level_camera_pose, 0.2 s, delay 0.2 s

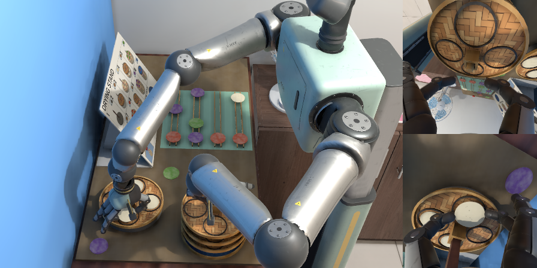R -193 1272 921, -3 100 6, -91 0 -42, 51, tips 0 -35 132, 23 82 143, 0 34 134, -23 91 139. L 67 1146 902, 18 86 48, -98 15 10, 49, tips 0 35 130, 23 -103 129, 0 -32 132, -23 -103 129. Camera 1332, 2 71 71, 100 -2 0
R452818480497600506409500458051t500500500i500500500m500500500r500500500 L517786476518586548402515510049t500500500i500500500m500500500r500500500

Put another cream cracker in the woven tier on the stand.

R452818481497600506409500458036t500503499m500494498r500501500 L517786475518586548402515510050
